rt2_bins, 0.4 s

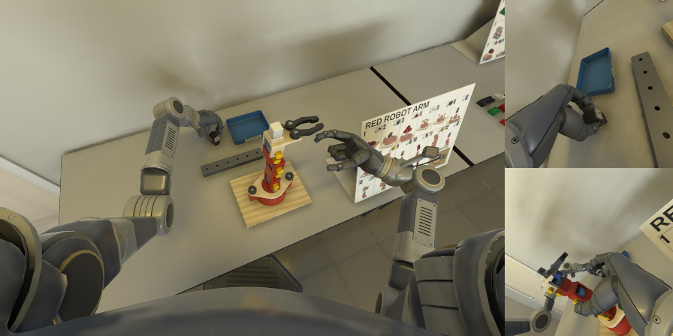R 403 -175 985, -20 98 1, 98 20 0, 74, tips 15 2 125, 23 91 126, 7 92 126, -10 40 66, -21 39 60. L 608 168 773, 0 -1 -100, -76 65 0, 21, tips 15 -26 124, 24 -62 125, 6 -63 125, -10 -40 66, -21 -39 59. Base. Head 2 61. Camera 99 2 1440, 48 2 -88, 3 -100 0

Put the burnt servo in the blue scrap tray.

0 128 128 128 128 128 128 57 128 128 128 128 128 128 128 128 128 128 128 128 128 128 128 129 127 137 128 128 129 244 129 117 125 128 134 126 127 134 126 128 128 124 129 128 124 128 128 128 128 128
